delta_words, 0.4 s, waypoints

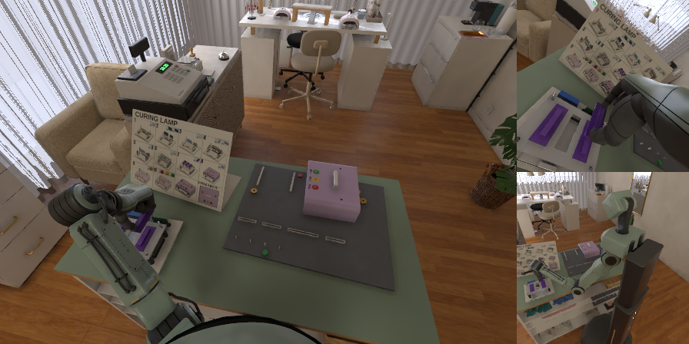R -358 640 433, 0 100 1, 26 -1 97, 35, tips 20 18 149, 20 91 150, 8 54 75, -13 51 67. Base. Camera 781, 0 72 70, 100 0 0

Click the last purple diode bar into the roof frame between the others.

R left 43 down 32 near 23 tipaway 0 close 15t501524496i502478496m500500500r500500500 B500500500
